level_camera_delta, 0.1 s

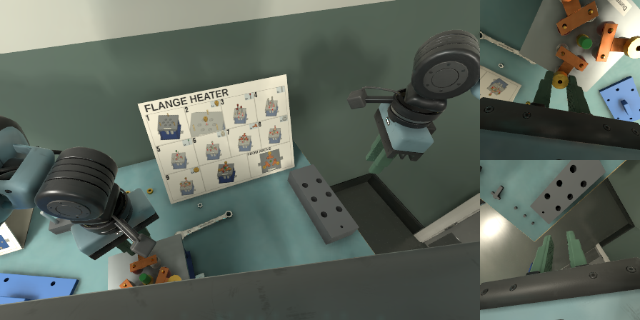R 278 361 294, 1 100 0, 17 0 99, 23. L -199 444 157, 0 100 0, -76 0 -64, 23. Base. Head -7 50. Camera 613, 0 77 64, 100 0 0

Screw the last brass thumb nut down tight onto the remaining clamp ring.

R499500500 L499500501500554500477 B500500500
